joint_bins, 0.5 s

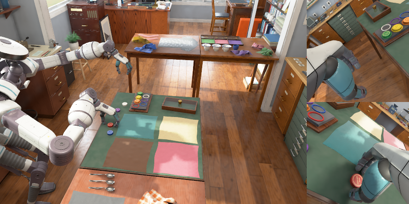R joints 103 42 -77 124 39 -101 92, 679 -96 824, 0 0 -100, 95 -32 0, 56, tips 21 20 153, 30 96 154, 6 96 155. L joints 91 63 -41 90 75 -71 -1, 820 470 925, 0 1 -100, -94 33 0, 54, tips 22 -21 154, 30 -95 155, 6 -96 154. Torso joints 325. Base. Camera 741 -1430 1849, 15 82 -55, 98 -18 0

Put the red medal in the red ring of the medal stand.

128 128 128 128 127 129 128 102 128 133 128 128 125 128 128 124 128 128 128 128 128 128 128 128 117 128 128 128 128 128 128 128 128 128 128 128 128 128
